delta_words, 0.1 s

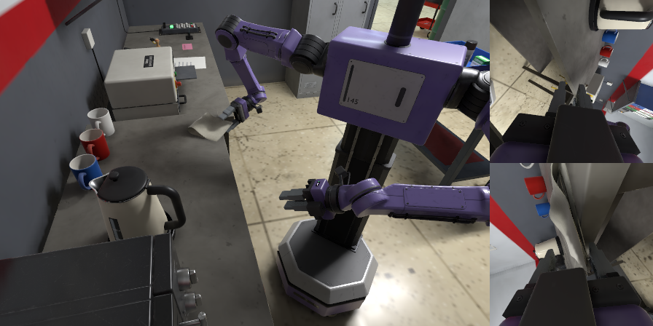R -84 696 1051, -67 28 -69, 19 96 20, 66. L 117 598 531, -76 50 41, -44 -86 24, 24. Camera 1613, 0 66 75, 100 0 0

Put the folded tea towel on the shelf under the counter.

R right 2 up 20 away 2 L right 0
